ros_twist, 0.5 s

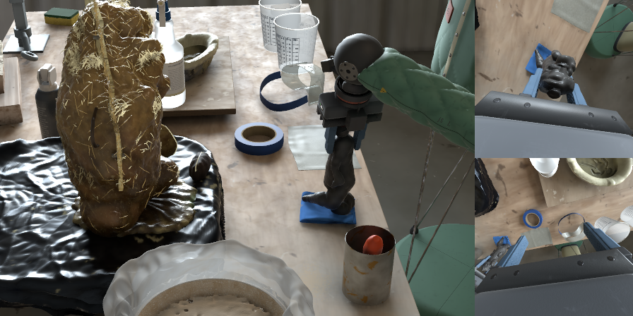R 703 81 351, 0 0 -100, 0 -100 0, 110. L 508 499 153, 4 -26 -96, -98 -17 0, 44. Camera 760 1794 911, -3 -86 -52, -100 5 -1

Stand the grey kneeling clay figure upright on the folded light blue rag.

right_twist: {linear: {x: 0.000, y: 0.000, z: 0.000}, angular: {x: 0.00, y: 0.00, z: 0.00}}
right_gripper: {position: 0.110}
left_twist: {linear: {x: -0.002, y: 0.003, z: -0.003}, angular: {x: 0.00, y: 0.00, z: 0.00}}
left_gripper: {position: 0.081}
